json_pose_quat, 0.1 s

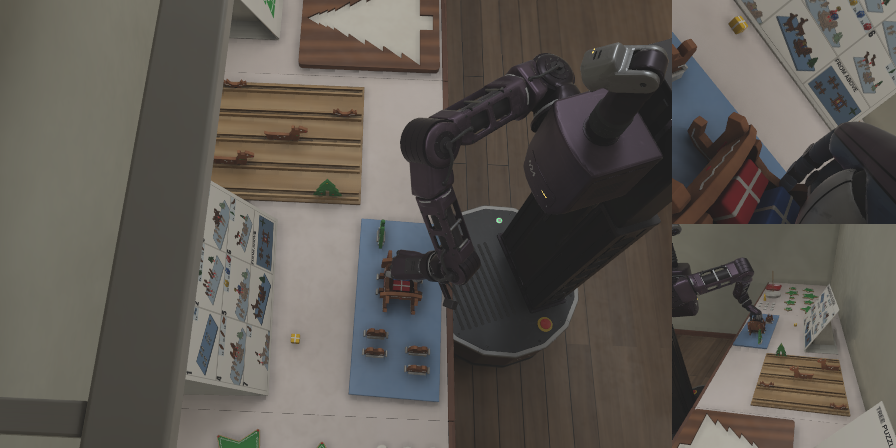R 425 59 77, -7 -20 -98, 93 -38 2, 27, tips 12 12 104, 12 66 105, 5 38 53, -8 36 47, -18 35 43. Base. Camera 705 425 1485, -12 -35 -93, -95 30 0
{"arm": {"position": [0.425, 0.059, 0.077], "rotation": [0.066, 0.826, 0.554, -0.085], "gripper": 0.027, "thumb": [0.012, 0.012, 0.104], "index": [0.012, 0.066, 0.105], "middle": [0.005, 0.038, 0.053], "ring": [-0.008, 0.036, 0.047], "little": [-0.018, 0.035, 0.043]}, "base": [0.000, 0.000, 0.000]}

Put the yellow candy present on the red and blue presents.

{"arm": {"position": [0.425, 0.059, 0.090], "gripper": 0.028}}
